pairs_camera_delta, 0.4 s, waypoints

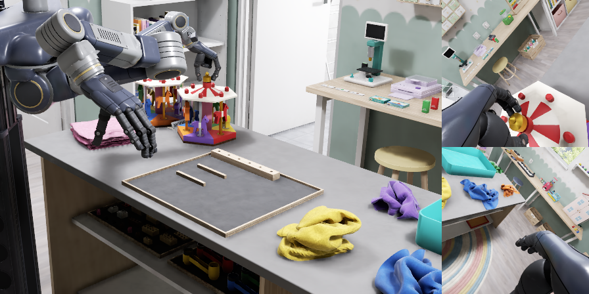R -185 -5 1224, 0 94 35, 93 13 -34, 96, tips 15 -12 123, 21 106 124, 4 106 125, -13 107 122, -28 104 102. L -52 -255 2341, -3 93 36, -91 12 -39, 36, tips 15 -21 124, 24 -72 125, 6 -72 125, -10 -41 61, -22 -40 55. Base. Camera 816, 2 -94 -35

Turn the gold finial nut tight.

R: position x=+1 y=+1 z=+0 rotation rx=+0.1 ry=+0.0 rz=+0.1 thumb thumb_x=+0 thumb_y=+0 thumb_z=+0 | L: position x=+2 y=-1 z=+0 rotation rx=+1.0 ry=-46.5 rz=-17.7 grip=-11 thumb thumb_x=+0 thumb_y=-6 thumb_z=+0 index index_x=+0 index_y=+4 index_z=+0 middle middle_x=+0 middle_y=+5 middle_z=+0 ring ring_x=+0 ring_y=+1 ring_z=+5 little little_x=+1 little_y=+1 little_z=+4 | base forward=+0 left=+0 turn_left=+0.0
